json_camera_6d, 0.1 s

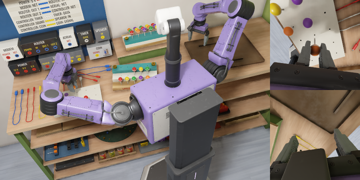R 389 -307 1595, 9 68 73, 80 39 -46, 94. L -356 -12 1486, 10 68 73, 34 -71 61, 24. Base. Camera 1159, -9 -68 -73
{"right": {"position": [0.389, -0.307, 1.595], "rotation": [0.599, -0.620, 0.507, 0.796, 0.389, -0.465], "gripper": 0.094}, "left": {"position": [-0.356, -0.012, 1.486], "rotation": [-0.935, -0.192, 0.299, 0.342, -0.711, 0.614], "gripper": 0.024}, "base": [0.000, 0.000, 0.000]}

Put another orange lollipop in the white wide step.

{"right": {"position": [0.390, -0.308, 1.595], "rotation": [0.600, -0.619, 0.507, 0.795, 0.391, -0.464], "gripper": 0.094}, "left": {"position": [-0.327, -0.051, 1.466], "rotation": [-0.934, -0.193, 0.300, 0.344, -0.710, 0.614], "gripper": 0.019}, "base": [0.000, 0.000, 0.000]}
